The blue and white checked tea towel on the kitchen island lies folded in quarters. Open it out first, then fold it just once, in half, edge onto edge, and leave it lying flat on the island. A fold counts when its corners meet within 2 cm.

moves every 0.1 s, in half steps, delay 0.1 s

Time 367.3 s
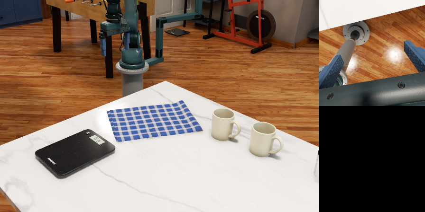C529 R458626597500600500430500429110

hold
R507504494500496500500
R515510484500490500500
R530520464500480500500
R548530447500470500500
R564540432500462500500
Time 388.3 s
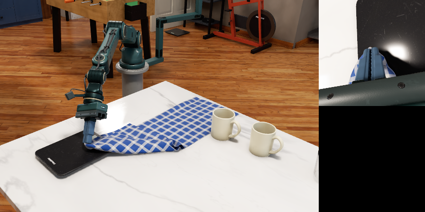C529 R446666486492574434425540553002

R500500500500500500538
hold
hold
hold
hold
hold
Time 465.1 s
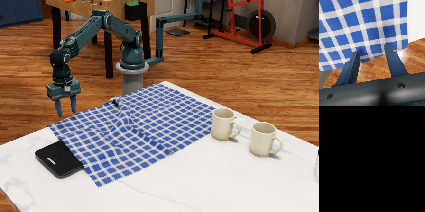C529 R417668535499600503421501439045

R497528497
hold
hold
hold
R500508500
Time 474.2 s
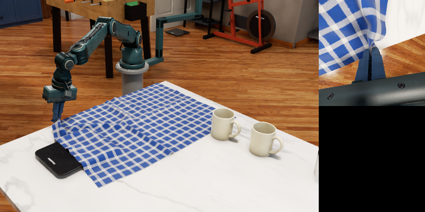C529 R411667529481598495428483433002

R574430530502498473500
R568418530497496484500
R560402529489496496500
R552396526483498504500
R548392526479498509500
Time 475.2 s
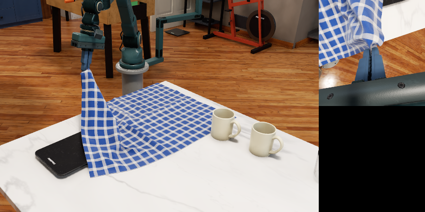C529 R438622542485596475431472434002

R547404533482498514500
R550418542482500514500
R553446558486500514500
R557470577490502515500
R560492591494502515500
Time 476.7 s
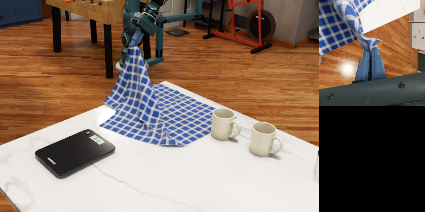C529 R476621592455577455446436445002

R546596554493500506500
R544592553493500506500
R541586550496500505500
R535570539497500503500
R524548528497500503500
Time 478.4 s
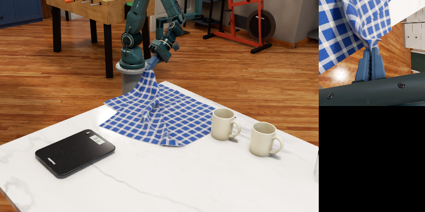C529 R491653610447566447453425453002

R518566539489500513500
R516560536490500509500
R514552531493500506500
R513542522
R510532514
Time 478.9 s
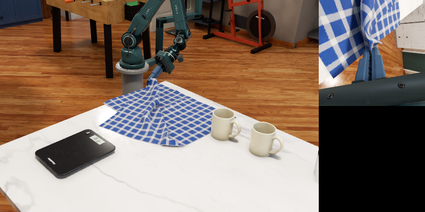C529 R494667619442557442459418459002

R505518508500500500500
hold
hold
R500500500
hold
hold
R500500500500500500522
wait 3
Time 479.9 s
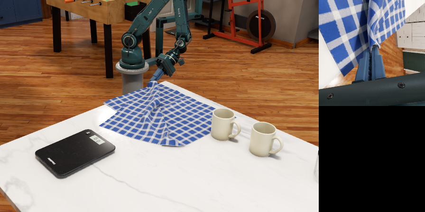C529 R495671620442557442459418459002

hold
hold
hold
R507496505
R513492511
R522488521
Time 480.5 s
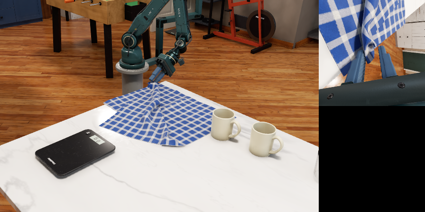C529 R496670621442557442460418459024

R527484525500500500504
R533476527
R533466525500500500506
R528466521
R522474515
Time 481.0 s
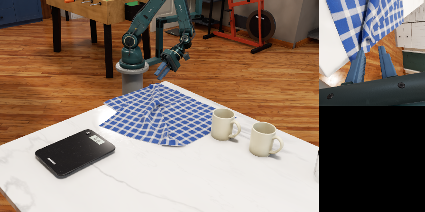C529 R502665626442557442459418459024

R512486509
R506494502
hold
R500500500
hold
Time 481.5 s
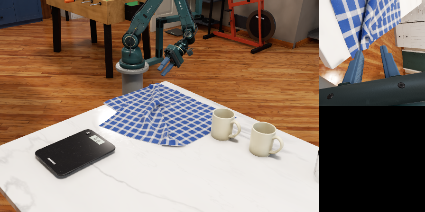C529 R505662628442557442459418459030

hold
hold
R495498490505504491500
R491496479513508482505
R480492467522512470500
R477492459529514462500
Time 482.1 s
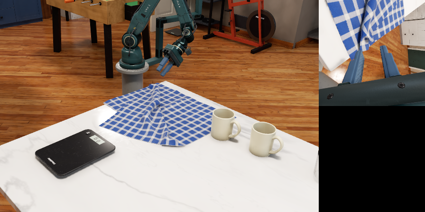C529 R504661626445565447452424457030

R474492456531516458509
R476492457531516458500
R477490459528516459500
R477490459527514461505
R477490459527514461500
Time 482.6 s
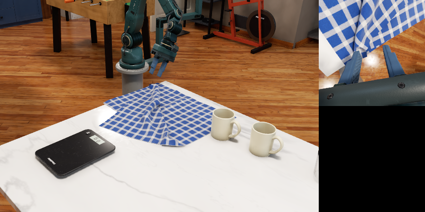C529 R498659616466590473425457450045

R475490459527516461500
R474490456527518461500
R469488446524520464500
R457484426517528472500
R445480407511536481500
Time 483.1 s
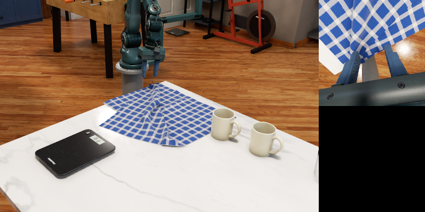C529 R492657605494600496410493456044

R439478396505542491500
R438484391501544496500
R440494388500544500500
R443506385499544502500
R449518385499544502500
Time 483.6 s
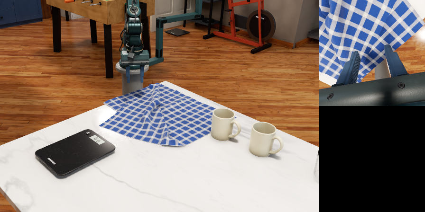C529 R477653579500600501401500489044

R451524385497544501500
R450528383498544499500
R450528383498544499500
R451530385499544502500
R453530386499542502500
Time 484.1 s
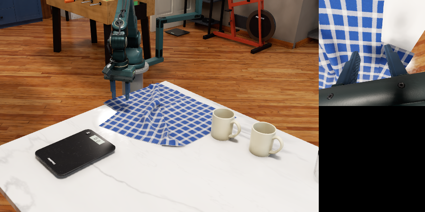C529 R465659551500600501403500525044

R455532393497540501500
R463534411498532499500
R476540440498522499500
R487544467498512499500
R495544485
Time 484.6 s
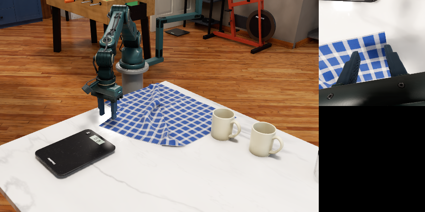C529 R457667531500600501414500550044

R498534495
hold
R500506500
hold
hold
R502506501
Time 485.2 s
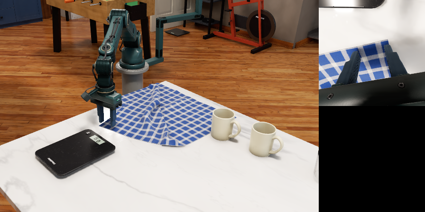C529 R456673530500600500414500551044

R502514501502500501500
R502520501
R500518500
R500512500
hold
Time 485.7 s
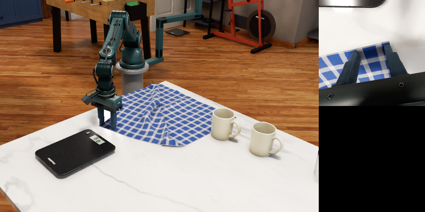C529 R456676530500600501414500551044

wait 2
R500504500498500499500
R500506500498500499490
R500506500500500500490
R500506500500500500490
hold
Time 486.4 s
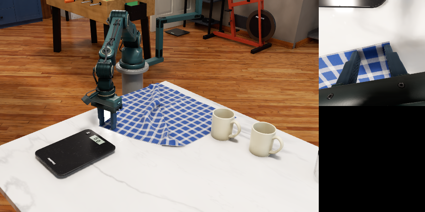C529 R456676530500600500414500551044

R499506502500500500490
R499506502500500500490
R499506502500500500490
R499506502502500501490
R499506502502500501490
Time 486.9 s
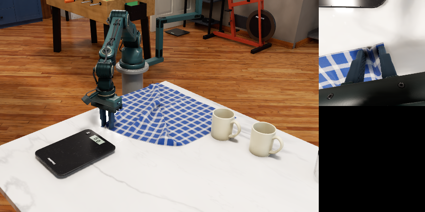C529 R456676530500600499414500551025

R500506500500500500493
R500506500500500500493
R500506500500500500493
hold
R501506503500500500495
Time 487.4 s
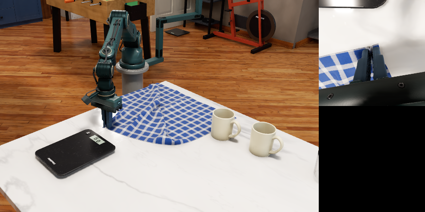C529 R456676530500600499414500551006

hold
hold
hold
hold
R509492505500498500500
R520478510500496500500
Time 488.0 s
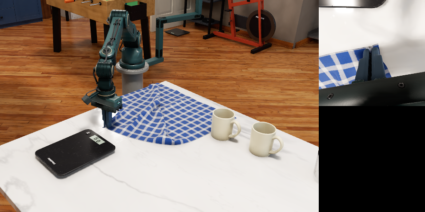C529 R456676530500600499414500551002

R539454517499492502500
R551434523497488503500
R562416530496486505500
R565410531496486505500
R569408532497486503500
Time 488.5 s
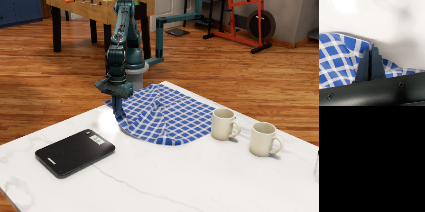C529 R467663535498600497410499544002

R569410532496484505500
R574418530493482506500
R584432527492478510500
R592452524487472517500
R604468520483466522500
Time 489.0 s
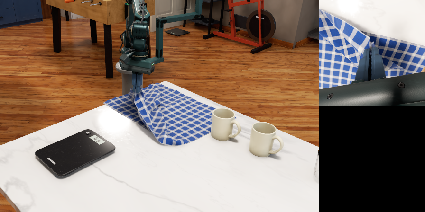C529 R485643542493599491405496530002

R611482518480462525500
R615488518479460526500
R617490518479458528500
R617492518480458531500
R614498520480456535500
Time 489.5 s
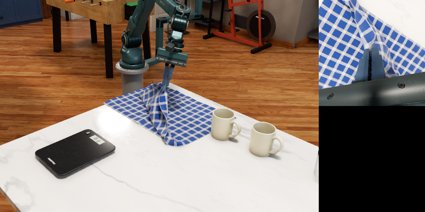C529 R512639546479593470403478501002

R616500520483454540500
R614504521483454545500
R614508521484454548500
R611520516486458544500
R606532508490466539500
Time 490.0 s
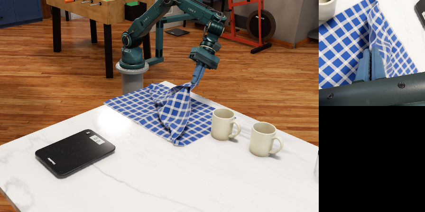C529 R540640551465577446422444472002

R595546497492474531500
R586554492493482525500
R575556488493486519500
R568554489491488514500
R560546488488490508500
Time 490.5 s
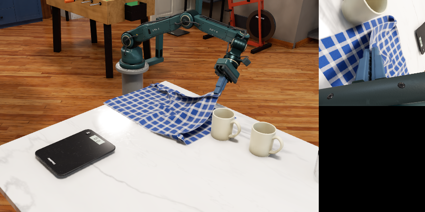C529 R561651550459564435442427464002

R550538493486494503500
R537528493487496500500
R520514497490496498500
R508506496
hold
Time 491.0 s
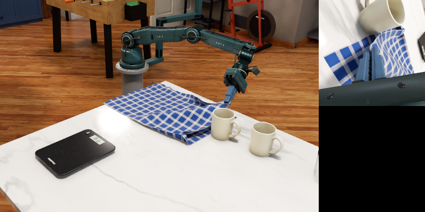C529 R570658549461557428445423468002

hold
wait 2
R501504498507498494500
R503510499513496488500
R503518497524492477500
R507526498532488467500
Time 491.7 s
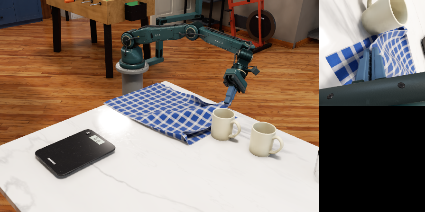C529 R570659548465561429443426465002

R505530498539484459500
R506532500540484457500
R504528500536486462500
R506522502526490469500
R504518500521492474500
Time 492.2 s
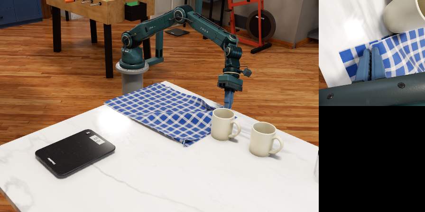C529 R571666548493585447430458442002

R504516500517492477500
R503516499517494477500
R504516501515494478500
R503516499515494478500
R503516499515494478500
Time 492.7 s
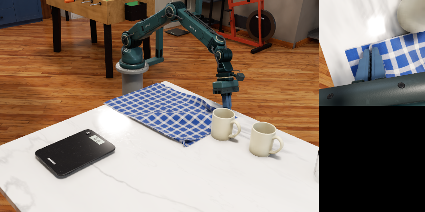C529 R572670548513591461428481433002

R503514499514494480500
R503512499513496482500
hold
R500504500504498495500
hold
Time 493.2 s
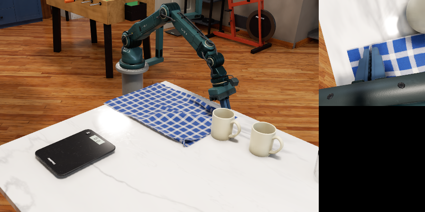C529 R573673548528592471429499430002

hold
hold
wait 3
R500500500500500500540
R500500500500500500540
R500500500500500500540
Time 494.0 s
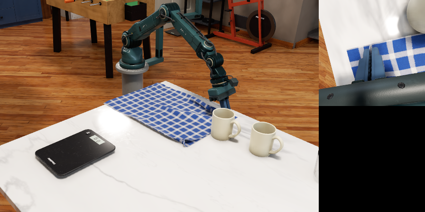C529 R573673548528592471429500429002

R502500501501500498540
R500500500501500498540
R500500500500500500530
hold
hold
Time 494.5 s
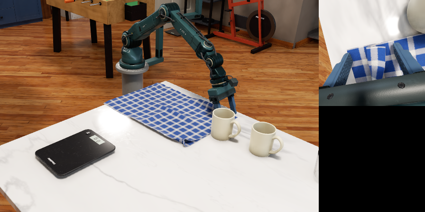C529 R573674548529591471429500429075

hold
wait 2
R504490508
R506478517501502498497
R500460523499504497500
R484450520497508497489
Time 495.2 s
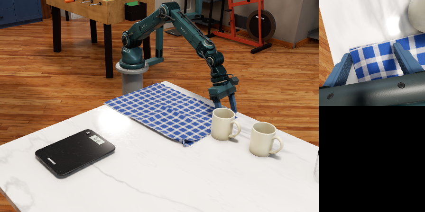C529 R573672549529591471429500429075

R460440511495516496500
R439440496495524496482
R420456474493534495500
R414478455489540494487
R410494443489544496500
